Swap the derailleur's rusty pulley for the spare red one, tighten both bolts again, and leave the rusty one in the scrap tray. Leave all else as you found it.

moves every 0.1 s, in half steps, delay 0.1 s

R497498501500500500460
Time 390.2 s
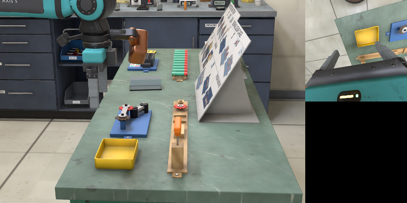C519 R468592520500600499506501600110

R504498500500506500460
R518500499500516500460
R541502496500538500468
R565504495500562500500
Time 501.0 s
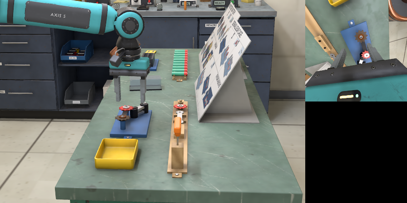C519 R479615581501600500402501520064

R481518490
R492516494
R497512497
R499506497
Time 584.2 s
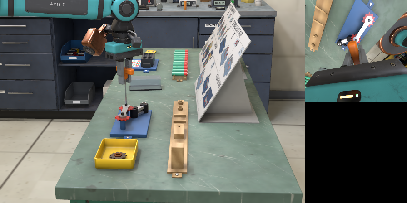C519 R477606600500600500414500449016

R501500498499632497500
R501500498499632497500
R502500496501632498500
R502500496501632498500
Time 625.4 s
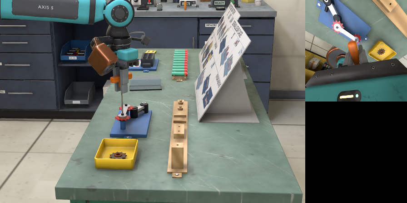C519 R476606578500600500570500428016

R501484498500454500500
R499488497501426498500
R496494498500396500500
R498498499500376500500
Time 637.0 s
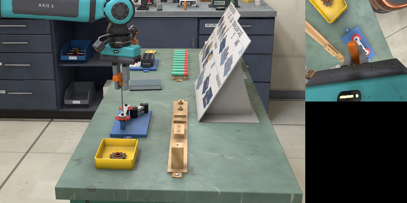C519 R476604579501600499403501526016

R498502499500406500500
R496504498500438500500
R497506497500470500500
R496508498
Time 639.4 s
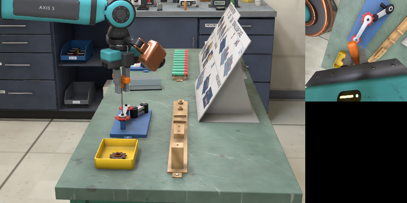C519 R477606578499600501590500544016

R496498498498630499500
R496498498500630500500
R496498498500632500500
R496498498499632502500
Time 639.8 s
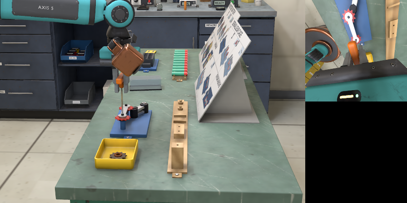C519 R476606578500600501594500466016

R498498499499626502500
R498498499499588502500
R499498497500546500500
hold
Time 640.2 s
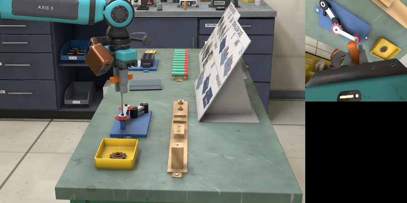C519 R476606578500600500554500416016

hold
hold
R499498497500490500500
R499494497500474500500
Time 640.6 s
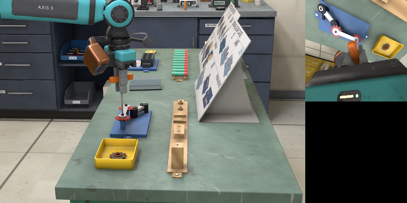C519 R476606578500600500553500415016

R498488499500460500500
R498482499498456499500
R499472497498466499500
R504468491500478500500
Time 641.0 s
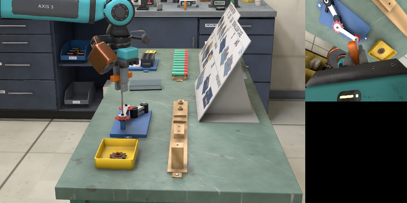C519 R476604578500600500572500431016

R516466472500484500500
R529468452500482500500
R542476427500476500500
R552484407500472500500
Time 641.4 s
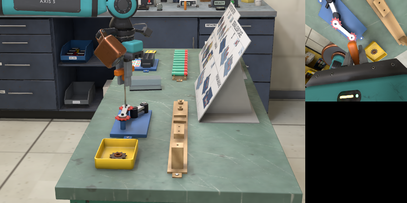C519 R481599570499600500580501440016

R560490395500468500500
R566490391498468499500
R568496390498468499500
R568498390498468499500
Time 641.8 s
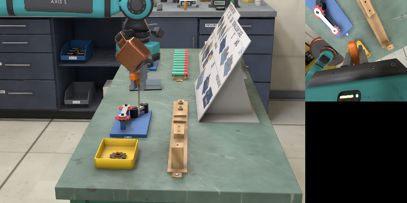C519 R493597551499600501590501457016

R568500392499468497500
R568498392499468497500
R566498395499468497500
R564498399498468499500
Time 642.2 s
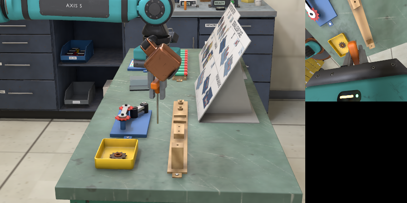C519 R506597532500600501597501476016

R556502413498472499500
R544508432498478499500
R524512458498486499500
R509512480500492500500
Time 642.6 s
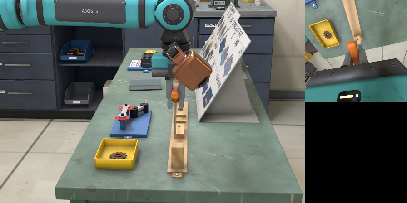C519 R515599518499600500600501491016

R500510494
R501506498
hold
R499500502
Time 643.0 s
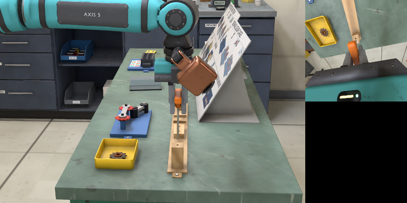C519 R515601517499600500600501493016

hold
R497498501
hold
R497498501
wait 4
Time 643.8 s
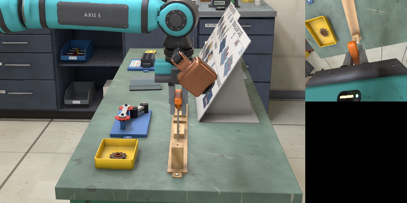C519 R515601517499600500600501492016

R498496504
hold
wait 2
R499504502
R499510502
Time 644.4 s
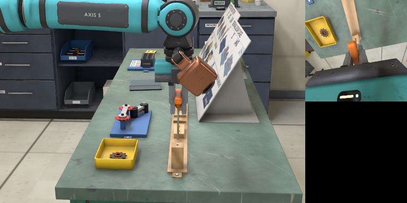C519 R515601518499600500600501492016

R499514502
R499512502
R497510501
R497508501
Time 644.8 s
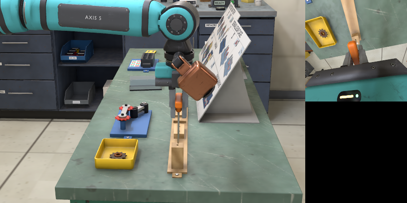C519 R516604518499600500600501492016

R498508499
R500506500
R500506500
hold
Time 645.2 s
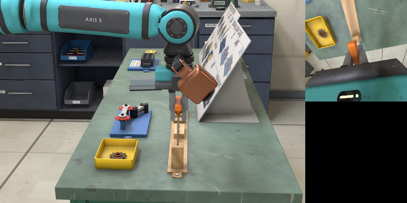C519 R515606518498600500600502492016

R499498502
hold
hold
R498512504
R497528503
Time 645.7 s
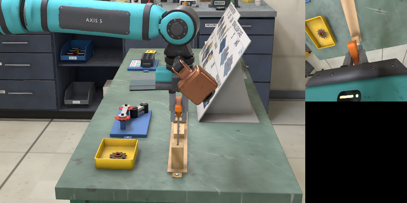C519 R515606518499600500600501492016

R497544503
R496548500
R497546501
R497538501
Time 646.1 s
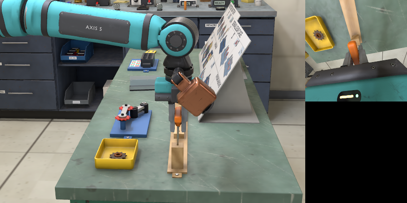C519 R515615518499600500600501492016

R497524501
R497514501
R497506501
R497502501500500500519
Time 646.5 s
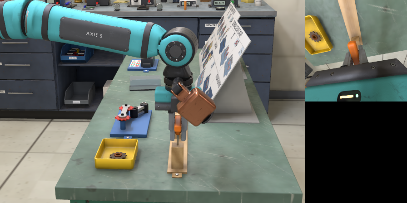C519 R515619518499600500600501492016

hold
R497498501
hold
R497496501
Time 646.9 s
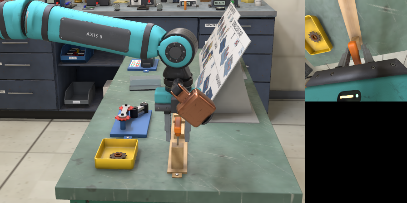C519 R515619518499600500600501492035

R499488502
R500474500
R500454500
R496434498498500499540
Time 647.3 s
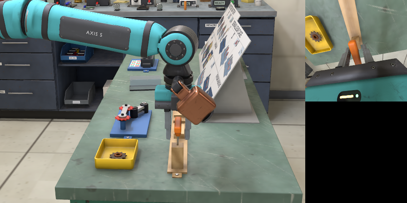C519 R515616518499600500600501492035

R491424501498500499540
R484424502500500500540
R467428506500500500540
R450430509500500500540
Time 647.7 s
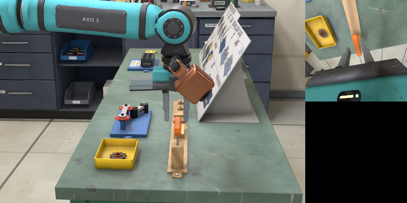C519 R513603518499600500600501492041

R437438515500500500536
R437448517
R451466512
R466476507
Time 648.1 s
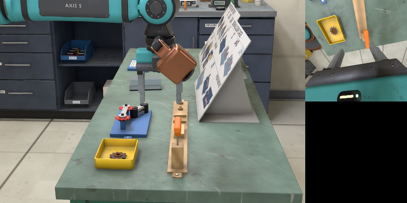C519 R502593520500600500600500492077

R483488504
R492494503
hold
hold
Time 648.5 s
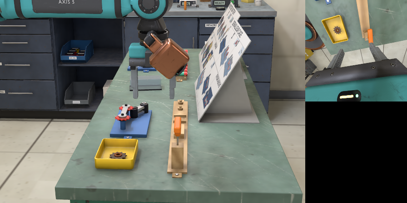C519 R500592521499600500600501492077

hold
hold
hold
hold
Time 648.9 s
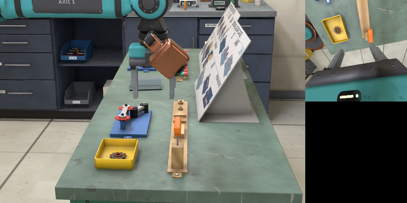C519 R500592521499600500600501492077

hold
hold
hold
hold
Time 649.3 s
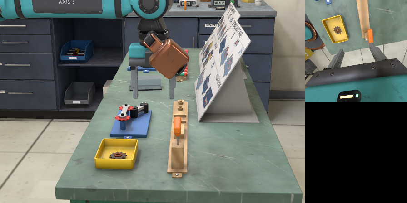C519 R500592521499600500600501492077

done
